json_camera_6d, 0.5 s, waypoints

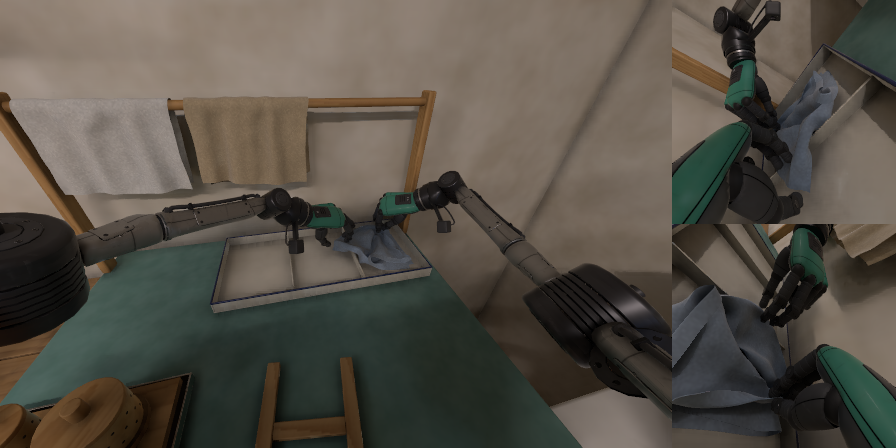R 134 8 700, -19 54 82, -97 -24 -6, 0, tips 16 43 124, 25 53 126, 6 44 123, -10 43 57, -22 41 51. L 2 43 646, 15 56 82, -93 35 -7, 35, tips 15 -22 124, 24 -71 125, 6 -72 125, -10 -41 66, -21 -39 60. Base. Head -6 26. Camera 422, 1 -84 -55
{"right": {"position": [0.134, 0.008, 0.700], "rotation": [-0.160, 0.806, -0.570, -0.969, -0.238, -0.065], "gripper": 0.000, "thumb": [0.016, 0.043, 0.124], "index": [0.025, 0.053, 0.126], "middle": [0.006, 0.044, 0.123], "ring": [-0.010, 0.043, 0.057], "little": [-0.022, 0.041, 0.051]}, "left": {"position": [0.002, 0.043, 0.646], "rotation": [0.328, 0.753, -0.571, -0.933, 0.353, -0.070], "gripper": 0.035, "thumb": [0.015, -0.022, 0.124], "index": [0.024, -0.071, 0.125], "middle": [0.006, -0.072, 0.125], "ring": [-0.010, -0.041, 0.066], "little": [-0.021, -0.039, 0.060]}, "base": [0.000, 0.000, 0.000], "head": [-0.098, 0.449]}

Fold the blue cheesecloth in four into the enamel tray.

{"right": {"position": [0.134, 0.008, 0.700], "rotation": [-0.160, 0.806, -0.570, -0.969, -0.238, -0.064], "gripper": 0.000, "thumb": [0.015, 0.051, 0.121], "index": [0.023, 0.045, 0.123], "middle": [0.006, 0.043, 0.123], "ring": [-0.010, 0.043, 0.057], "little": [-0.021, 0.041, 0.051]}, "left": {"position": [0.000, 0.039, 0.658], "rotation": [0.358, 0.727, -0.586, -0.896, 0.444, 0.004], "gripper": 0.035, "thumb": [0.015, -0.022, 0.124], "index": [0.024, -0.071, 0.125], "middle": [0.006, -0.072, 0.125], "ring": [-0.010, -0.041, 0.065], "little": [-0.021, -0.039, 0.059]}, "base": [0.000, 0.000, 0.000], "head": [-0.098, 0.450]}
